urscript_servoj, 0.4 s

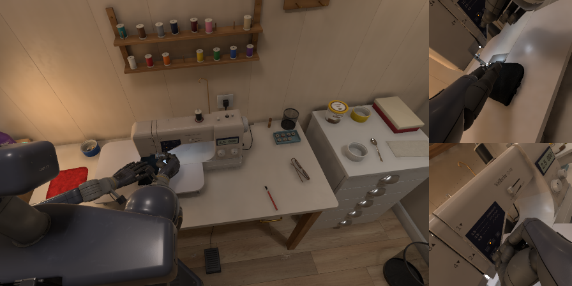R joints 33 -24 -40 115 -61 -25 128, 489 -167 913, 90 37 -24, 38 -92 0, 0, tips 22 45 81, 17 48 125, 6 44 75, -10 40 66, -22 38 59. L joints 42 44 -105 113 8 -62 44, 409 -16 816, 18 -6 -98, -79 59 -18, 30, tips 56 -104 75, 26 -144 96, 5 -153 102, -17 -145 98, -40 -123 85. Torso joints 545. Base. Camera -173 -347 1749, 64 -4 -77, -11 -99 -4
servoj([0.5839, -0.4200, -0.6951, 2.0129, -1.0666, -0.4278, 2.2356]) # right
rq_move(255) # right
set_thumb([0.022, 0.045, 0.081]) # right
set_index([0.017, 0.048, 0.125]) # right
set_middle([0.006, 0.044, 0.075]) # right
set_ring([-0.010, 0.040, 0.066]) # right
set_little([-0.022, 0.038, 0.059]) # right
servoj([0.7276, 0.7692, -1.8406, 1.9675, 0.1478, -1.0743, 0.7733]) # left
rq_move(176) # left
set_thumb([0.056, -0.104, 0.075]) # left
set_index([0.026, -0.144, 0.096]) # left
set_middle([0.005, -0.153, 0.102]) # left
set_ring([-0.017, -0.145, 0.098]) # left
set_little([-0.040, -0.123, 0.085]) # left
set_torso([0.545])
set_base([0.000, 0.000, 0.0000])

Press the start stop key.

servoj([0.5876, -0.4080, -0.7005, 2.0045, -1.0621, -0.4334, 2.2365]) # right
set_little([-0.022, 0.038, 0.060]) # right
rq_move(177) # left
set_thumb([0.056, -0.103, 0.075]) # left
set_index([0.027, -0.144, 0.097]) # left
set_base([0.000, 0.000, 0.0001])
